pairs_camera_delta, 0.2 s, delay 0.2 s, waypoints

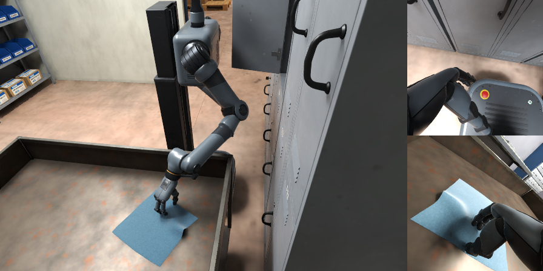R -144 302 1071, 6 79 62, -66 50 -57, 42, tips 17 18 124, 26 76 124, 6 76 124, -13 40 67. L 151 -24 1738, -39 92 -1, -75 -33 -57, 96, tips 17 13 122, 29 -106 123, 6 -107 125, -18 -107 121. Camera 1501, -6 -79 -62

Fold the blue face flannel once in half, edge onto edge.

R: position x=+0 y=+2 z=+2 rotation rx=+0.2 ry=+0.0 rz=+0.0 grip=+1 thumb thumb_x=+0 thumb_y=+0 thumb_z=+0 index index_x=+0 index_y=+0 index_z=+0 middle middle_x=+0 middle_y=+2 middle_z=+0 ring ring_x=+0 ring_y=+0 ring_z=+0 | L: position x=+0 y=+0 z=+0
